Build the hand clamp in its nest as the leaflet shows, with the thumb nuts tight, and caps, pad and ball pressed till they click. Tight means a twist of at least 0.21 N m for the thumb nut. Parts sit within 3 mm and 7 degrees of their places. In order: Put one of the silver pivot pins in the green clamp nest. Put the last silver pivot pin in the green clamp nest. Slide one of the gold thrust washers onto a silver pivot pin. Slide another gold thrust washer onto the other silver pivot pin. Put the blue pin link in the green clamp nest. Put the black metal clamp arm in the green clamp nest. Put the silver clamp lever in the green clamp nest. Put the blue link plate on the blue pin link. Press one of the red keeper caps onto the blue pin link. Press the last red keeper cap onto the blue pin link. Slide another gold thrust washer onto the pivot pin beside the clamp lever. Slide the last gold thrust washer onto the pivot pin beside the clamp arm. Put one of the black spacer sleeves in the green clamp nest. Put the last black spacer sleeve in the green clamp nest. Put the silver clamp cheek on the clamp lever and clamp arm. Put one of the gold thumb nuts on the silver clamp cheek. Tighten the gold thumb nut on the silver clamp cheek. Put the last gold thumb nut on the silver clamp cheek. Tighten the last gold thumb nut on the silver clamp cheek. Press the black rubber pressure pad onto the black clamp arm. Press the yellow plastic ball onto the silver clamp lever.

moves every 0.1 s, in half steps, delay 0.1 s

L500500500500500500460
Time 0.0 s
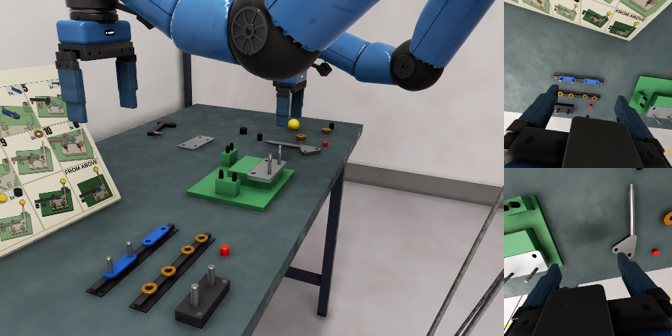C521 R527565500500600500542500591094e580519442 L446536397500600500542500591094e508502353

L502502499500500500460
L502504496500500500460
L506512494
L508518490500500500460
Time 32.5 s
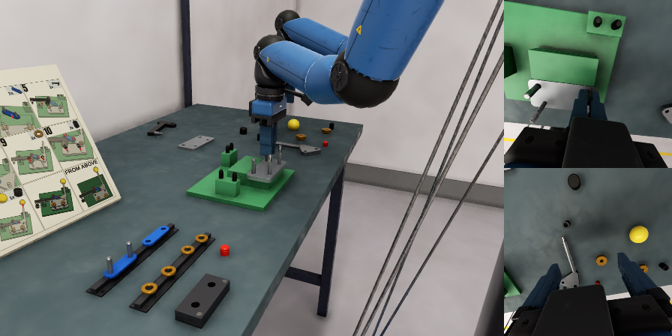C521 R526565547500600500542500591094e579519489 L513577472500600500543500590009e544519399

L503500501500500500527
hold
hold
hold
hold
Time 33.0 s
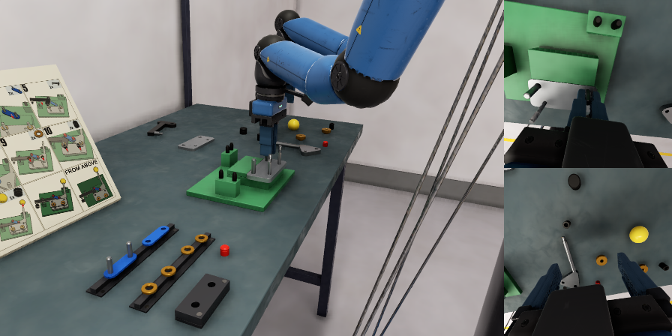C521 R526565547500600500542500591094e579519489 L513578472500600500543500590019e544519399

hold
hold
hold
L499496498
L499492498
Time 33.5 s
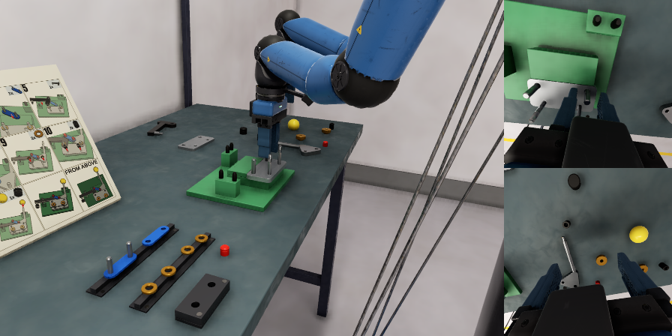C521 R526565547500600500542500591094e579519489 L513577472500600500543500590036e544519399

L500484500
L500476500
L499466498
L497460492500498500500
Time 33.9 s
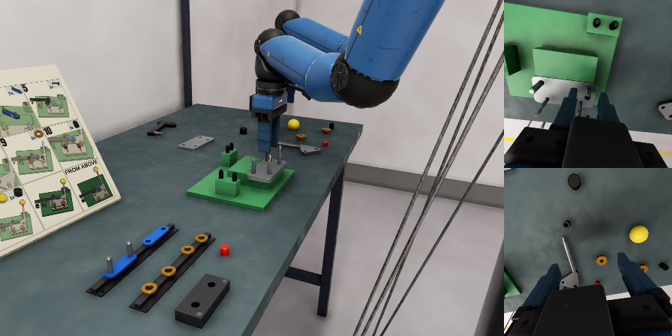C521 R526565547500600500542500591094e579519489 L513573472500600500543500590036e544519399

L492462477500492500500
L484470460500484500500
L477484443500476500500
L474496431500472500500
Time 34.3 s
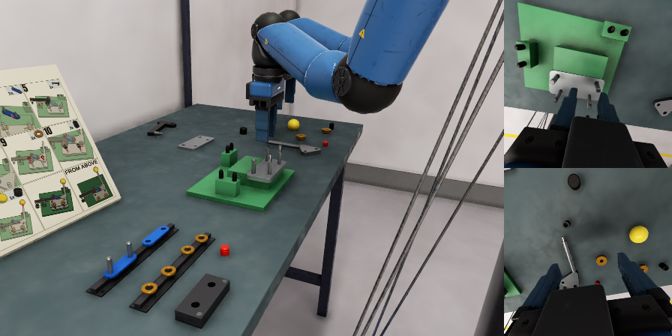C521 R527565547500600500542500591094e579519489 L510566466500600501535499594036e544520395

L471504426500468500500
L468506425498466501500
L465504425497466499500
L464504423500466500500
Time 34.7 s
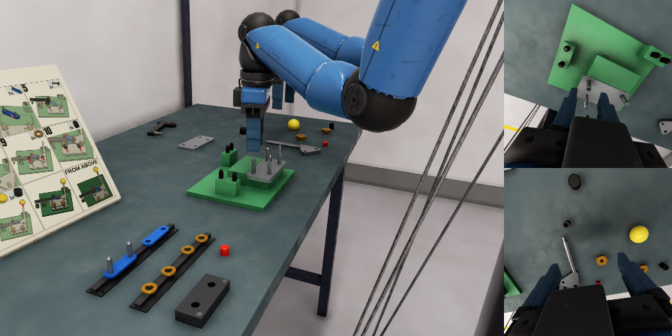C521 R526565547500600500542500591094e579519489 L503566450500600500511500599036e546524385

L464506419500464500500
L463506414498464501500
L464504416498466501500
L465504418498466501500
